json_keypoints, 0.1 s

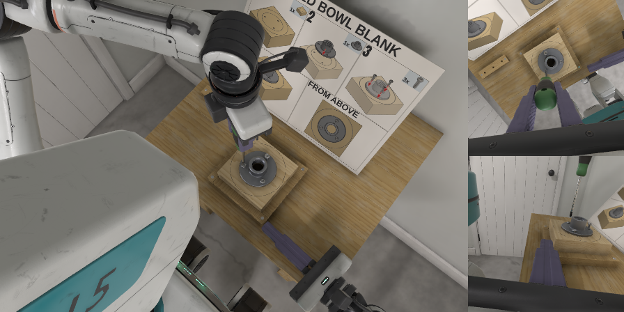R 307 -53 851, 9 98 -17, 100 -9 0, 0. L 379 80 1034, 0 0 -100, -40 -92 0, 31. Base. Camera 196 -101 1641, 23 25 -94, 65 -76 -5
{"right": {"points": [296.2, -170.4, 872.4, 296.8, -51.8, 851.5, 316.7, -53.6, 851.5]}, "left": {"points": [378.7, 80.0, 1154.4, 368.9, 56.7, 1034.4, 389.3, 103.6, 1034.5]}, "base": [0.0, 0.0, 0.000]}

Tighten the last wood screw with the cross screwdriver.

{"right": {"points": [296.1, -170.3, 872.1, 296.7, -51.7, 851.1, 316.7, -53.5, 851.2]}, "left": {"points": [378.9, 78.9, 1156.4, 379.5, 69.2, 1036.4, 378.8, 89.1, 1036.4]}, "base": [-0.1, 0.0, 0.000]}
